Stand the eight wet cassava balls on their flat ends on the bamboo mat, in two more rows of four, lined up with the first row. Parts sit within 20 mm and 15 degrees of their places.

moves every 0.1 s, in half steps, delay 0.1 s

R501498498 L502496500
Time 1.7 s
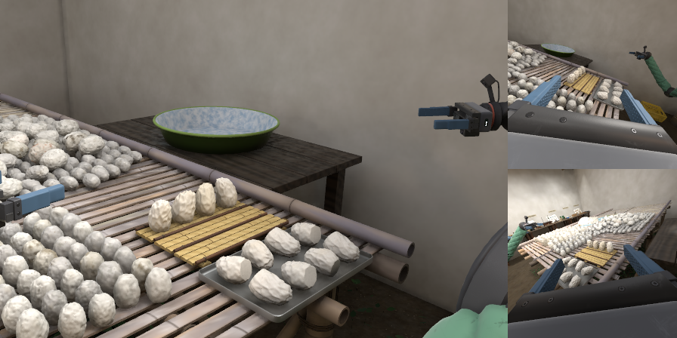C519 R606564545400507501500498600110e721631459 L427564413543507590590499457110e460631277

R490502492
R469506485498498499500
R441516471492494494500 L501498498
R416528459486490485500
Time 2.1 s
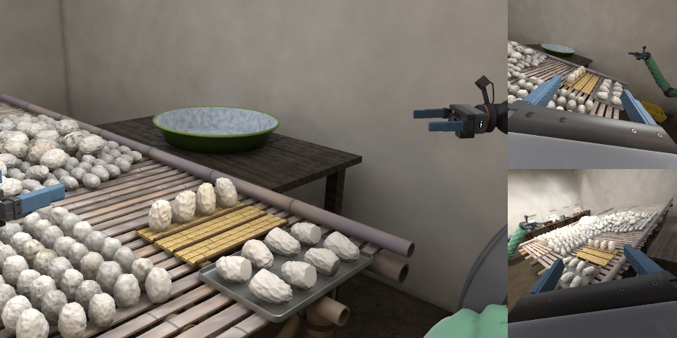C519 R601565543400508499499500600110e720631460 L427564413543507590590499457110e460631277

R408536453480486476500e467478539
R414534453474482469492e459468551
R421534456470482464500
R427532456468482461493
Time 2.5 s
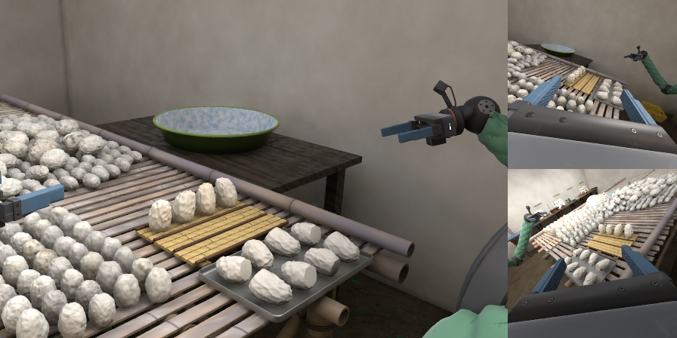C519 R581573533405526485489518598102e714626468 L427564413543507590590499457110e460631277

R430532458469482458500
R432534459470484456493
R435532461472488455500
R435530461474488455493
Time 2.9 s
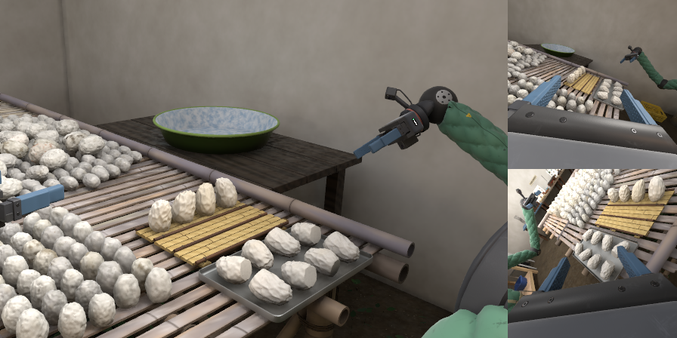C519 R565582524420549464488545589088e702616480 L427564413543507590590499457110e460631277

R432532459476490452500e402464545
R435532461478492452492e398468538
R436530460479492450500e395464534
R437528462483492449494e390462531
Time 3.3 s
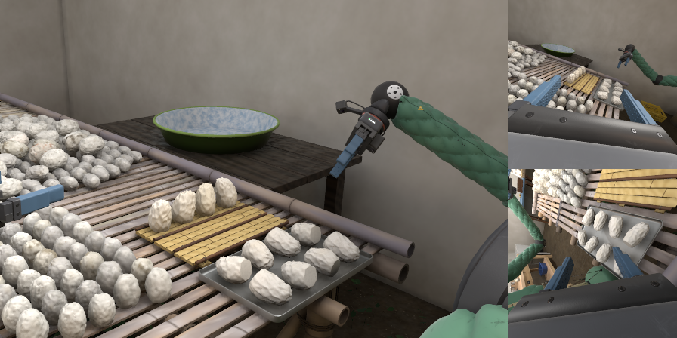C519 R549590515445565448502563578073e684608490 L427564413543507590590499457110e460631277

R437528462485494448500e392454529
R437528462487496450500e403428534
R435528463491496447500e408400537
R437528462493496446500e399386533
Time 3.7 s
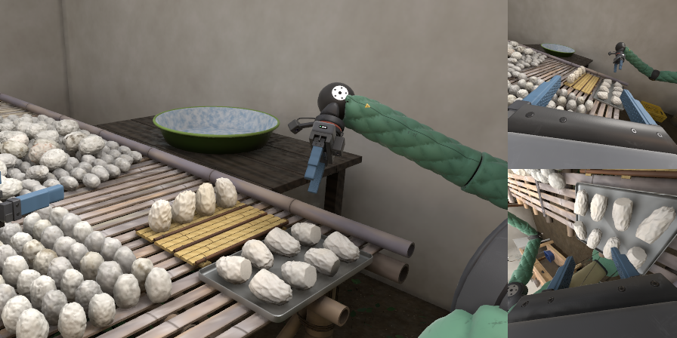C519 R534597507477575438525566571067e663596497 L427564413543507590590499457110e460631277

R440528466497496447500e390388521
R437528464499496447500e372390509
R440528466501496448500e360400494
R438526466503496448500e348404476
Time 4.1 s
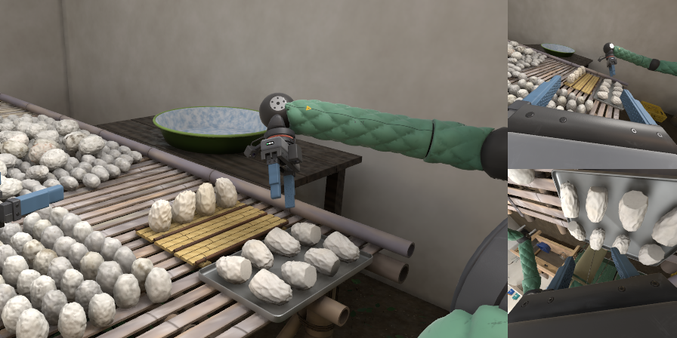C519 R520604499511576435548553570067e640571502 L427564413543507590590499457110e460631277

R436528465506496449500e333418457
R431530464509496452500e328440438
R428534460509496461500e332466422
R423540457508496473500e340486410
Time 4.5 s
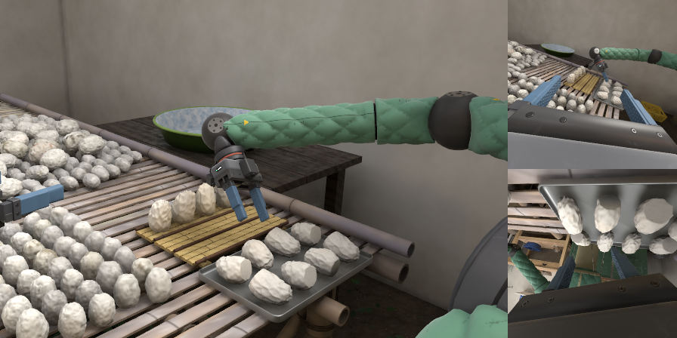C519 R504611491540568439562529573067e608552494 L427564413543507590590499457110e460631277

R437534462506496484500e368498416
R462526470
R484518483502498500500
R498510492
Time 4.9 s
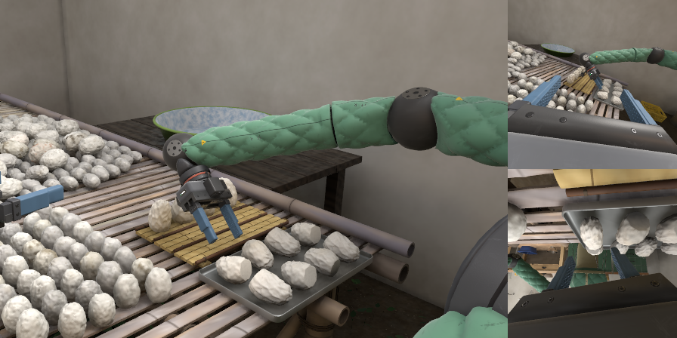C519 R492619484549565442563519575067e584549481 L427564413543507590590499457110e460631277

hold
hold
hold
hold
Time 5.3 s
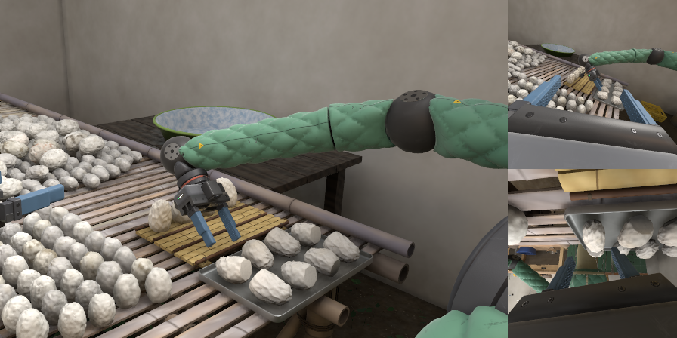C519 R491620483549565442563519576067e583551480 L427564413543507590590499457110e460631277

R504496499
R508494498
R508494498
hold
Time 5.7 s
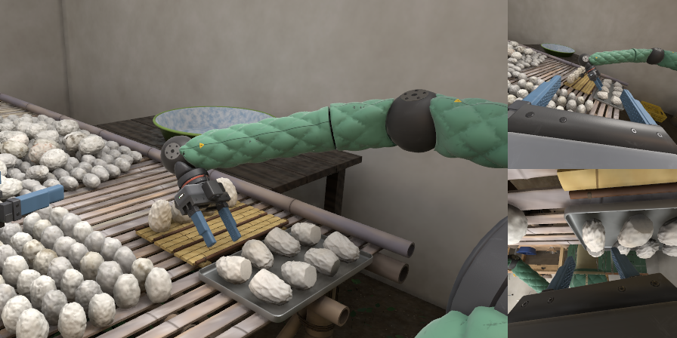C519 R492619483549565442563519575067e583550480 L427564413543507590590499457110e460631277

hold
R512518491500502500500
R520538483500504500500
R524548480500504500500
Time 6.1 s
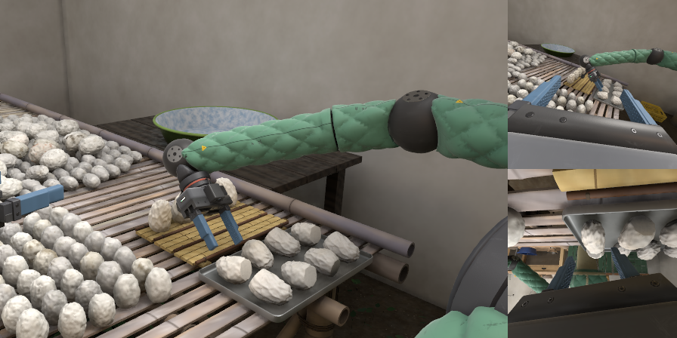C519 R493622482549565442563519575067e584551481 L427564413543507590590499457110e460631277

R523548478500504500497
R518538481
R511524487
R507510494500500500497
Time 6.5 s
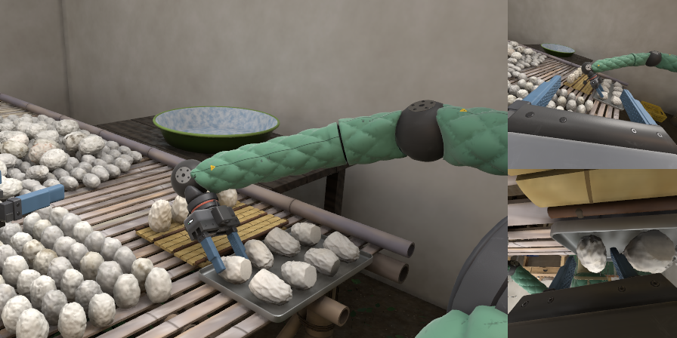C519 R497632478548565441565519574064e589556484 L427564413543507590590499457110e460631277

R506500499
hold
R504496499500500502497
hold
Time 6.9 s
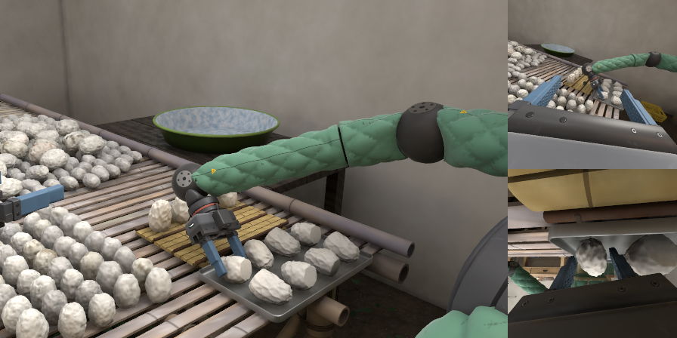C519 R497633478548565441565519574058e589557484 L427564413543507590590499457110e460631277

R502496500500500500497
hold
R502498500500500500497
R504498499
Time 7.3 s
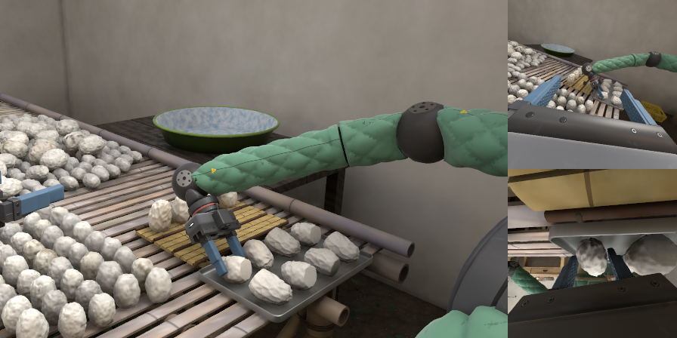C519 R497633478548565441565519574052e589557484 L427564413543507590590499457110e460631277

R504496499500500500497
R504496499
R504496499500500500497
hold
R502496500500500500497
hold
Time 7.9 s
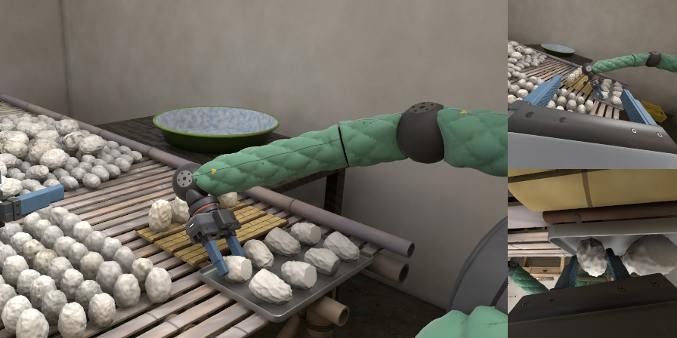C519 R497633478548565441565519574050e590557484 L427564413543507590590499457110e460631277

hold
hold
R502476500502500501500
R499456502505500503500
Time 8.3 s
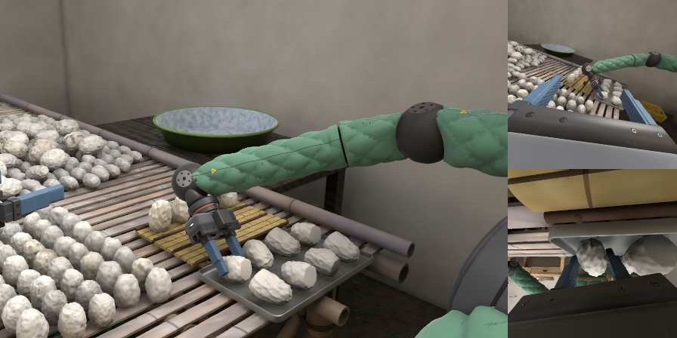C519 R497633478548565441565519574050e589557484 L427564413543507590590499457110e460631277

R488456517519502510500
R477468531533504517500
R473478533540504521500e491446496 Le498502509
R475488531543504522500
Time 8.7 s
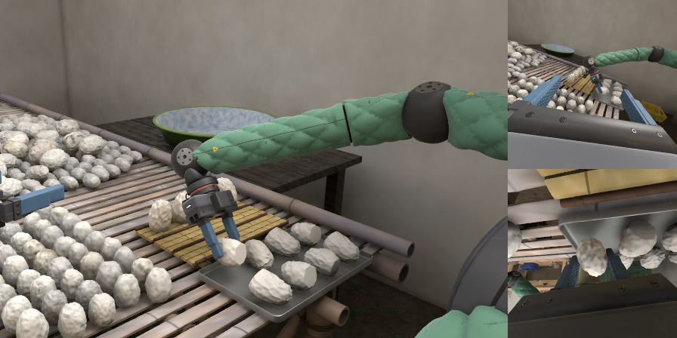C519 R493625483540578453565512575050e591547486 L427564413543507590590499457110e460631277

R475488531543506522500
R477490531541506525500
R475490531541506525500
R475492531541508525500
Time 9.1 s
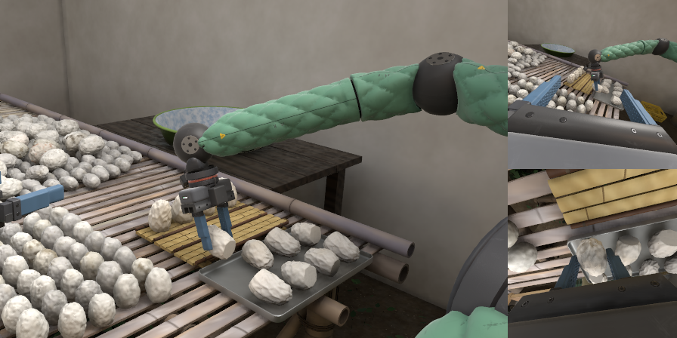C519 R487624490524595480567499574050e595534488 L427564413543507590590499457110e460631277

R475490531540508527500
R475490533540506527500
R475490533540506527500
R474488529538506528500
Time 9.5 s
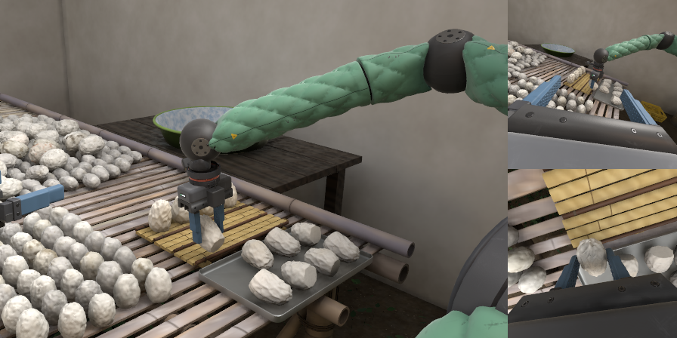C519 R481623497504600509572491569050e598523488 L427564413543507590590499457110e460631277

R475488531538508530500
R477490531536508530500e485470483
R477488531537506532500
R475488531537506532500e483500490
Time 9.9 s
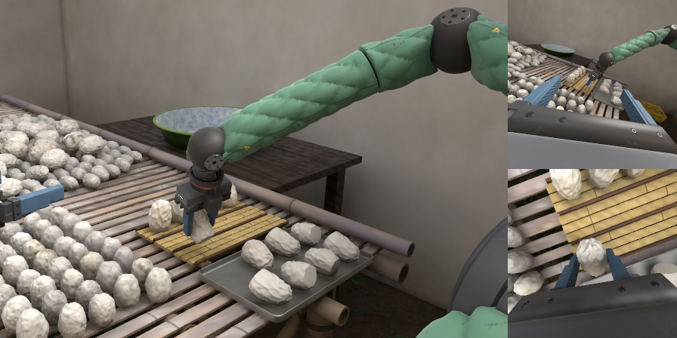C519 R475622504484592537578489562050e598514486 L427564413543507590590499457110e460631277

R475490531537506532500e490530502
R477492531535504533500e489538505
R477490531535504533500e492556510
R474490529535504534500e493570512
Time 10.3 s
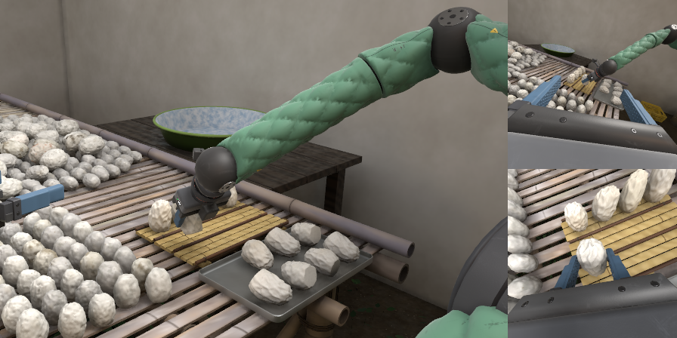C519 R469620511465572560582493556050e597513485 L427564413543507590590499457110e460631277

R473498532533504533500
R471504534530502530500
R483518521519502520500
R496526507509502510500
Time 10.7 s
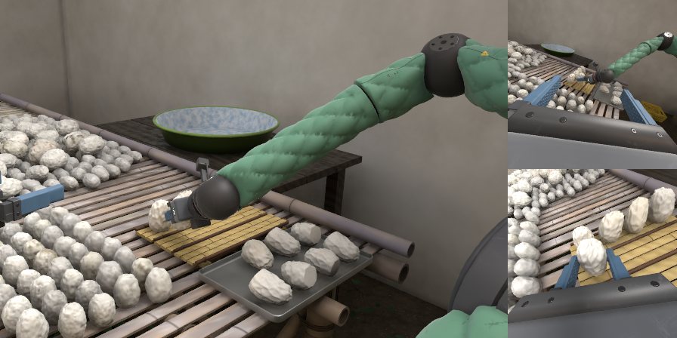C519 R462621518453548574584499554050e596525487 L427564413543507590590499457110e460631277

R502516501
hold
hold
hold
R502496500
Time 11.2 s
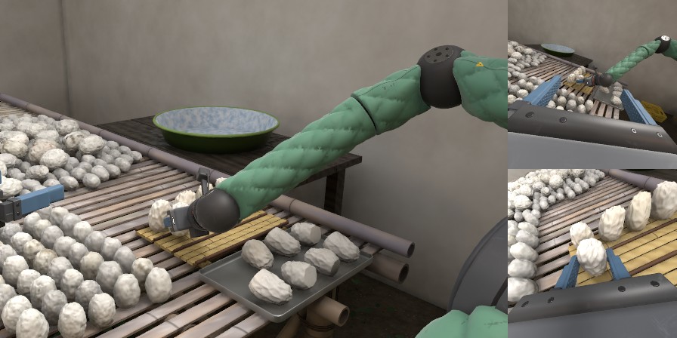C519 R462624518452546575585500553050e595530487 L427564413543507590590499457110e460631277

R500496500
hold
hold
hold
R502504500e488514493
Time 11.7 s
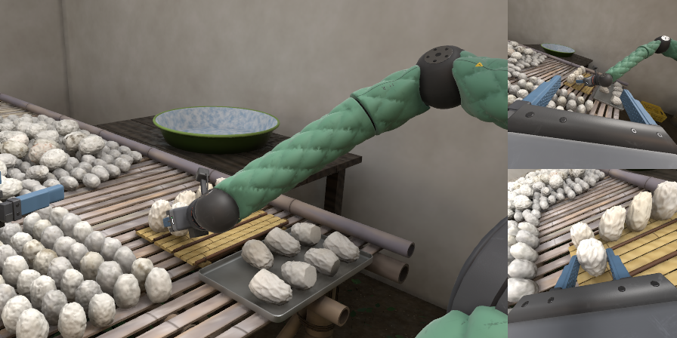C519 R462624518453546575585500553050e595531487 L427564413543507590590499457110e460631277

R502512500e484520492
R504514499e484524494
R504508501
R504504501
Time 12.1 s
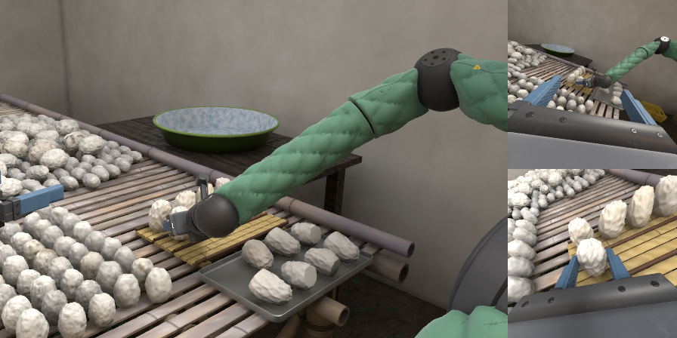C519 R462627518453546575585500553050e594532487 L427564413543507590590499457110e460631277

R504502499
hold
hold
R502496500
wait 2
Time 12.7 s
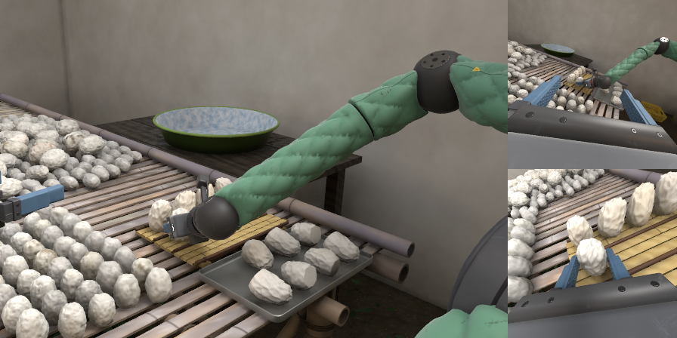C519 R462628518453546575585500553050e594533487 L427564413543507590590499457110e460631277

R502498500502498501500
R504500499
R504500499
hold
hold
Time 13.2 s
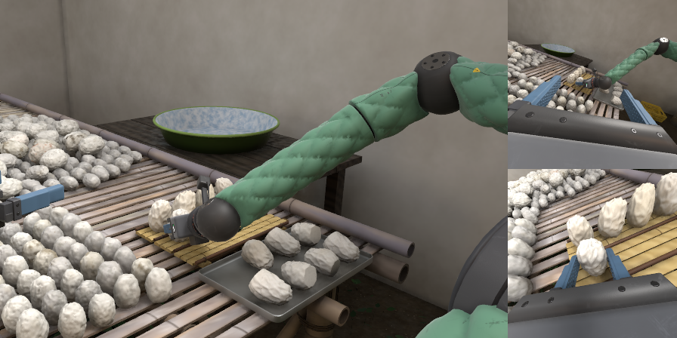C519 R462628518451544575584500554050e594533487 L427564413543507590590499457110e460631277

R502498500500500498512
hold
hold
hold
hold
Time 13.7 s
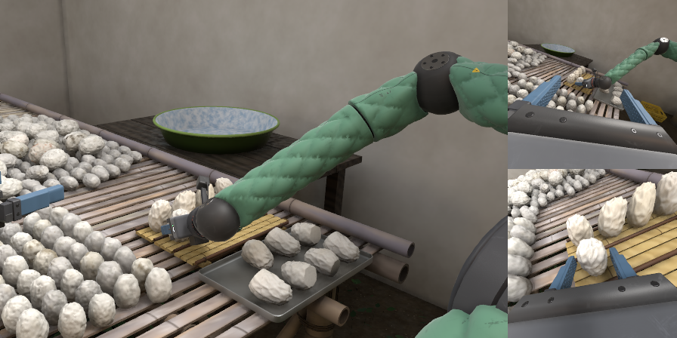C519 R462629519452545575584499554062e594533487 L427564413543507590590499457110e460631277

hold
hold
R511476487
R522456472498500500505e509474502
R547440455495498497500e527448508
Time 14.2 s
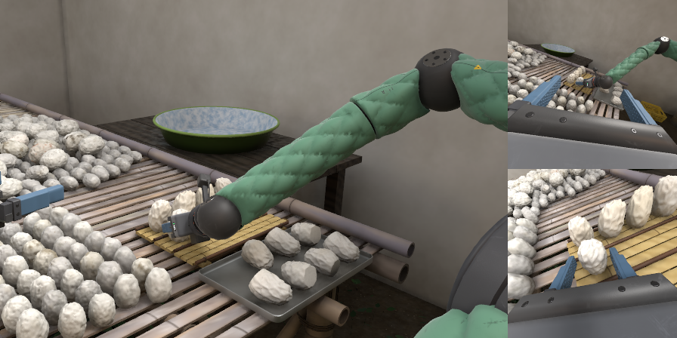C519 R463625517452545575584500554062e595532487 L427564413543507590590499457110e460631277

R572438443490496492500e547436515
R595452441482492486500e569434522
R608476444475488482500e578440522
R617488448472488478500e581448521
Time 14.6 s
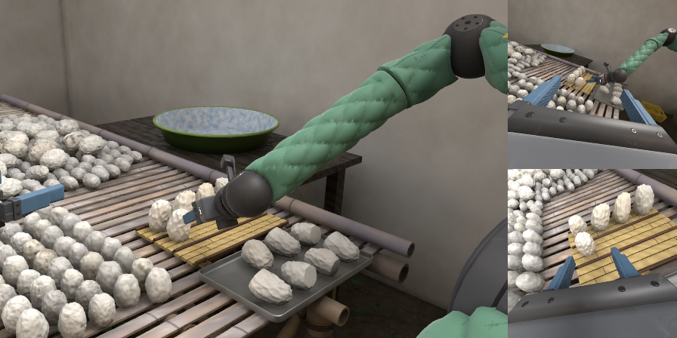C519 R480615505452556568581499558067e607516491 L427564413543507590590499457110e460631277

R617494450472488478500e583452518
R612502452475488482500e578464516
R606510455478488485500e571476513
R577518470485492489500
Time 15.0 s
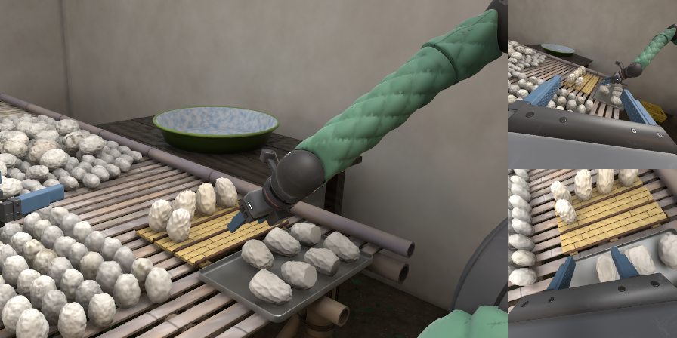C519 R504615494456574551575500566067e627505496 L427564413543507590590499457110e460631277

R540520488
R517514496
hold
hold
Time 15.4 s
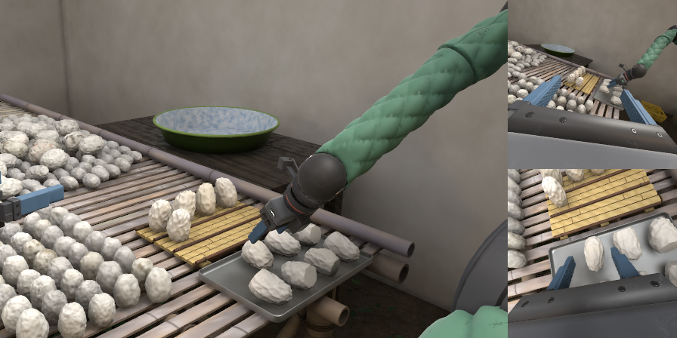C519 R512618491457577547574500567067e635504498 L427564413543507590590499457110e460631277

hold
hold
hold
R498520507
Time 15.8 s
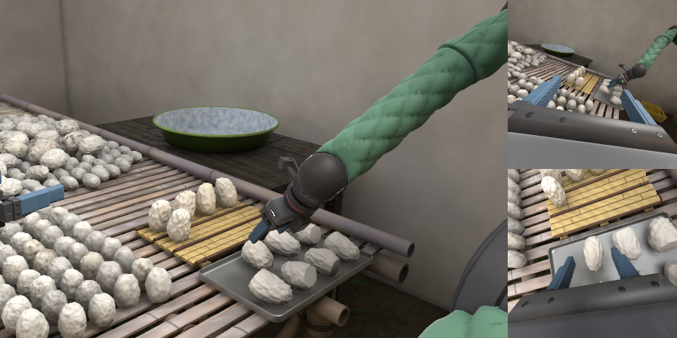C519 R512618491457577547574500567067e636504498 L427564413543507590590499457110e460631277

R491544513e485560514
R487554516e488584519
R487552516500500500497
R493542512
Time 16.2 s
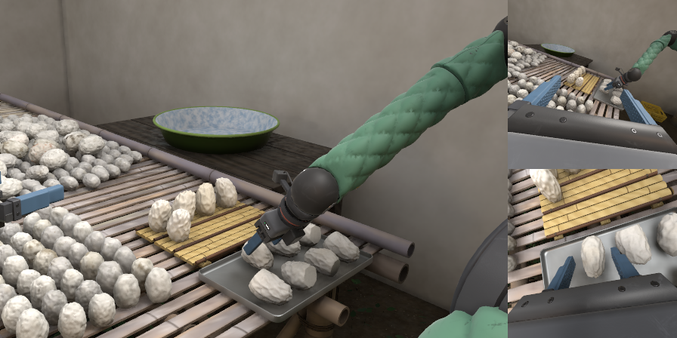C519 R510628494458578547574500567067e635514500 L427564413543507590590499457110e460631277

R494526508
R499510502
hold
hold
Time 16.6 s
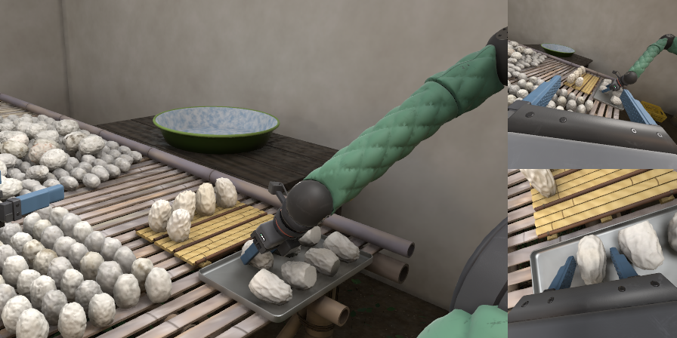C519 R508633496458578547574500567064e633521501 L427564413543507590590499457110e460631277

R502498500500500500497
hold
R501498498500500500497
hold
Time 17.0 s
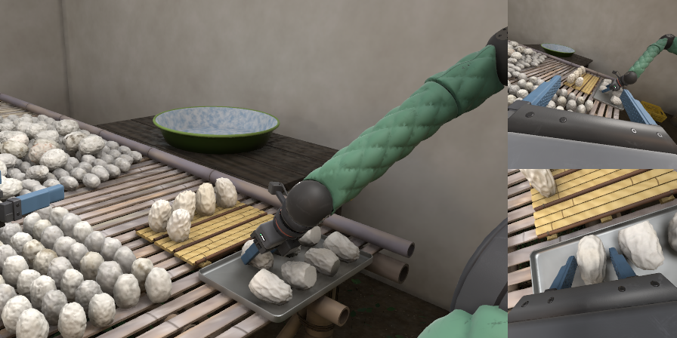C519 R508634496458578547574500567058e633521501 L427564413543507590590499457110e460631277

R504496499500500500497
hold
R502496500500500500497
hold
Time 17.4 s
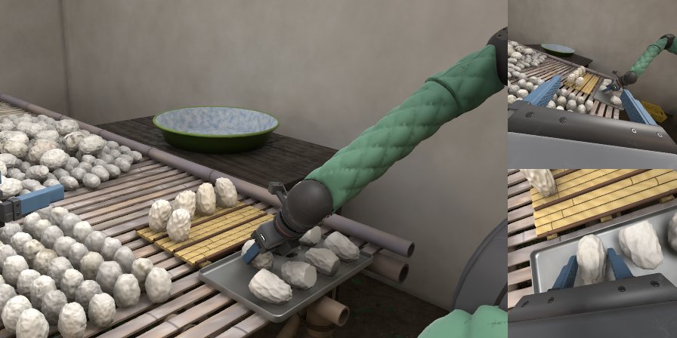C519 R508633496458578547574500567052e633521501 L427564413543507590590499457110e460631277

R502498500500500500497
hold
R502498500500500500497
hold
R502498500500500502497
hold
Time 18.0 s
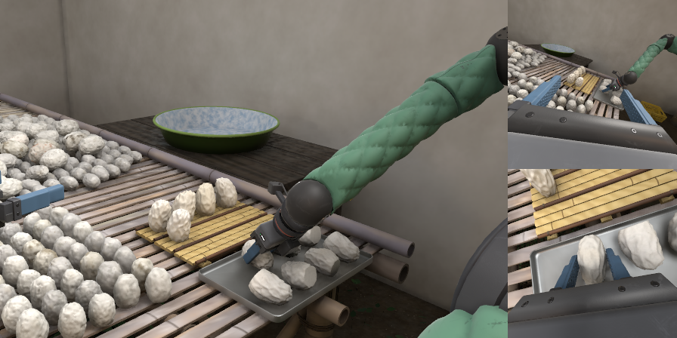C519 R508633496458578547574500567050e633521501 L427564413543507590590499457110e460631277

hold
R500474500498500500500e493488496
R497452505493506504497e501478496
R481448521478524518500e516504504
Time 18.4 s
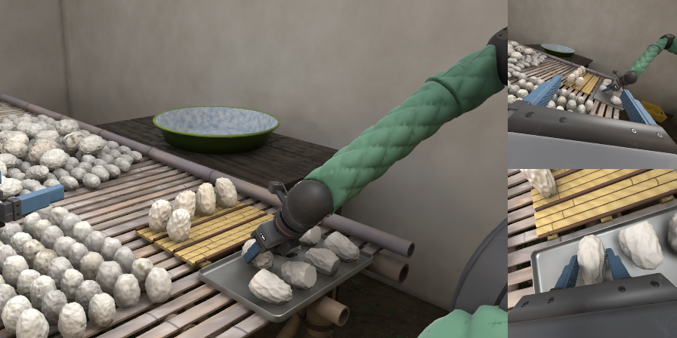C519 R508632496457578546574501567049e633520501 L427564413543507590590499457110e460631277

R466458537463540532500e526544514
R463472542454548538500e527564516
R467480539450552539500e524572515
R467484535448554538500e517578512
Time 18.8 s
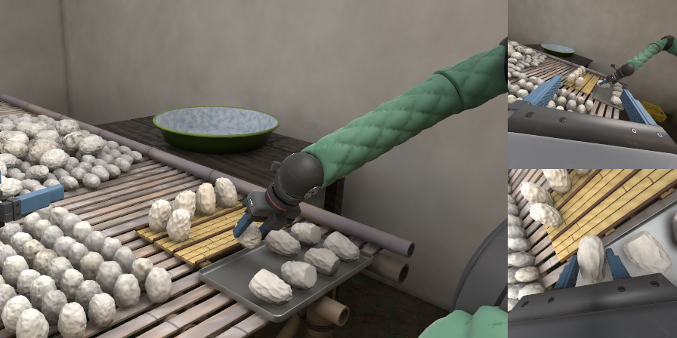C519 R501623503453579538586530542049e640525503 L427564413543507590590499457110e460631277

R469484532447554534500e508576508
R467486531444554532500e505568505
R469488532445552528500e494564501
R469488534443552527500e494566500
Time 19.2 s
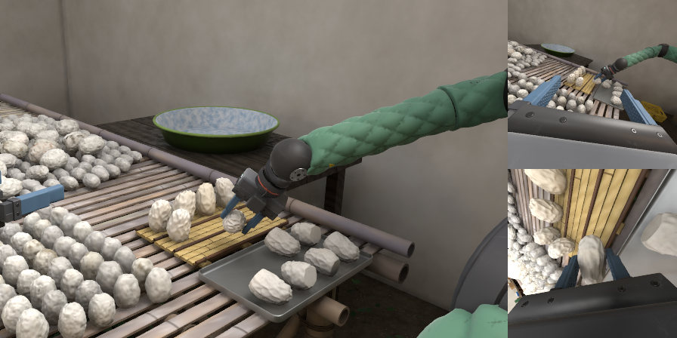C519 R493621510446580526580559486049e644539505 L427564413543507590590499457110e460631277

R469490534442552525500e485562498
R469490532441552521500e480560495
R468490531441550519500e471560493
R469494532438550515500e471552491
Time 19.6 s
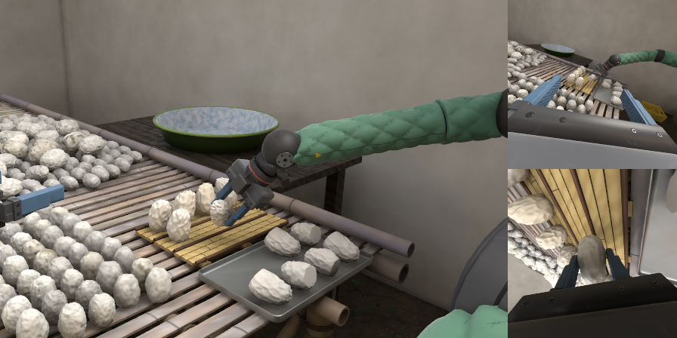C519 R486619518440579513552551432049e644551505 L427564413543507590590499457110e460631277

R467498535437550514500
R462502538443546510500
R465510540450540506500
R476520527468526504500
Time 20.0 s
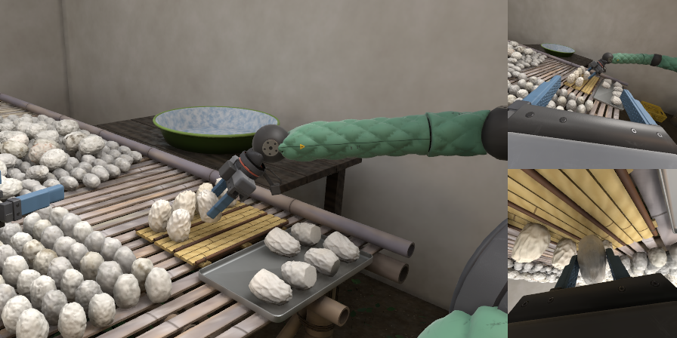C519 R478620526435576501516515402049e638561503 L427564413543507590590499457110e460631277

R492526510488510503500
R502516500
R504502499
hold
